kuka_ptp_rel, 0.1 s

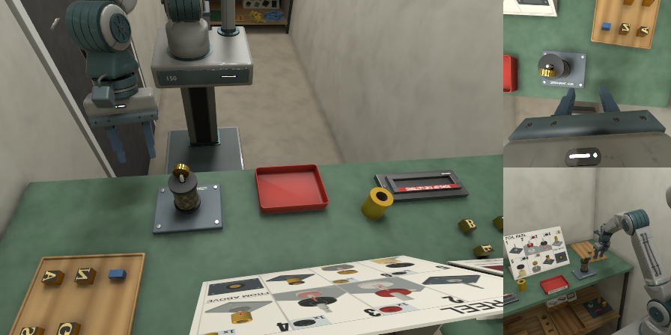R joints -5 31 -20 93 22 43 -34, 653 -84 149, 29 2 -96, 15 -99 2, 46. Torso joints 513. Camera 1046 75 562, -63 12 -77, 13 99 4

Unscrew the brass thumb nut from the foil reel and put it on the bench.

PTP_REL {A1 -0.15, A2 -2.67, A3 1.78, A4 5.97, A5 3.00, A6 -9.22, A7 0.01}
